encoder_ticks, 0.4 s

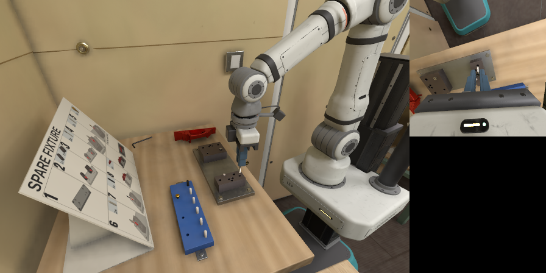R joints 6 0 121 0 59 -166, 429 -42 106, -1 0 -100, 35 94 0, 9. Torso joints 399. Camera 722 318 473, -38 -76 -53, -89 46 -2
2122,2047,3429,2047,2721,157,9,399

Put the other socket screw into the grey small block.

2125,2056,3450,2053,2689,144,0,399
